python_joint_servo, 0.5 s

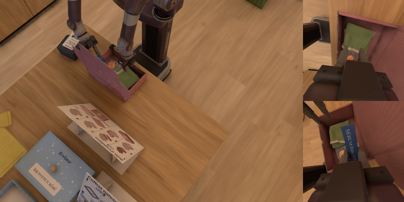R joints -10 29 49 78 84 41 -146, 461 28 148, 12 68 -72, 99 -17 0, 29. L joints 2 14 47 98 -1 20 89, 391 200 147, 2 0 -100, 100 0 2, 35. Torso joints 806. Base. Camera 864 704 1355, -31 -20 -93, -63 78 4
right.servo_j([-0.171, 0.509, 0.863, 1.366, 1.464, 0.714, -2.542])
right.gripper.move(0.029)
left.servo_j([0.030, 0.247, 0.812, 1.711, -0.013, 0.352, 1.556])
left.gripper.move(0.035)
torso.move(0.806)
base.move(0.000, 0.000, 0.000)

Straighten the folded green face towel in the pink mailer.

right.servo_j([-0.224, 0.511, 0.845, 1.370, 1.441, 0.650, -2.497])
right.gripper.move(0.023)
left.servo_j([0.019, -0.023, 0.713, 1.848, -0.004, 0.433, 1.558])
left.gripper.move(0.041)
